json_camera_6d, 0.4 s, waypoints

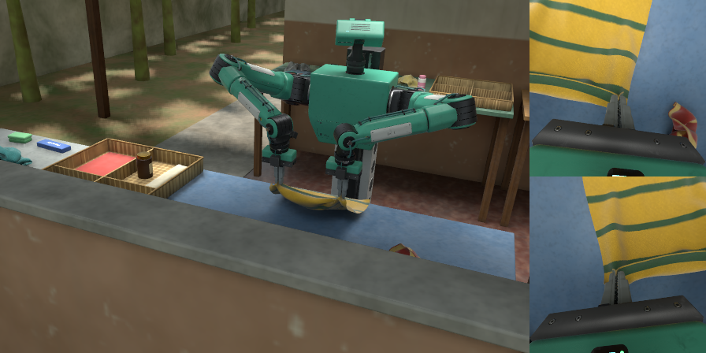R 51 13 1800, 1 87 49, 92 19 -35, 3. L 261 56 1719, 1 87 49, 91 19 -36, 3. Base. Camera 903, 2 -91 -41
{"right": {"position": [0.051, 0.013, 1.800], "rotation": [0.402, -0.457, 0.794, 0.916, 0.189, -0.355], "gripper": 0.003}, "left": {"position": [0.261, 0.056, 1.719], "rotation": [0.405, -0.452, 0.795, 0.914, 0.190, -0.357], "gripper": 0.003}, "base": [0.000, 0.000, 0.000]}

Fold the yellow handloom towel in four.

{"right": {"position": [0.033, 0.034, 1.761], "rotation": [0.395, -0.411, 0.822, 0.919, 0.182, -0.350], "gripper": 0.003}, "left": {"position": [0.242, 0.078, 1.680], "rotation": [0.400, -0.406, 0.822, 0.917, 0.187, -0.353], "gripper": 0.003}, "base": [0.000, 0.000, 0.000]}
